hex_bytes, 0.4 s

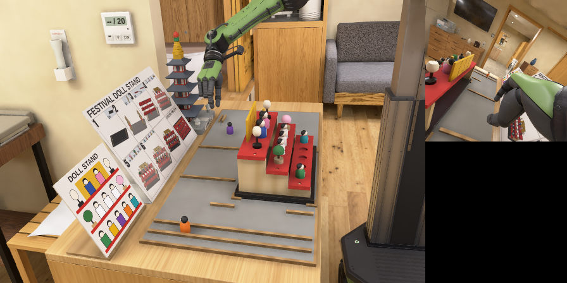R -24 419 1110, 2 96 -28, -36 -25 -90, 20, tips 15 22 125, 16 71 125, 6 43 74, -10 40 66. Base. Camera 592, -3 45 89, 100 7 0

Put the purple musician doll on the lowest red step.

7BE68971587A89A82ACB8800800800800800800800800800800800800800800800
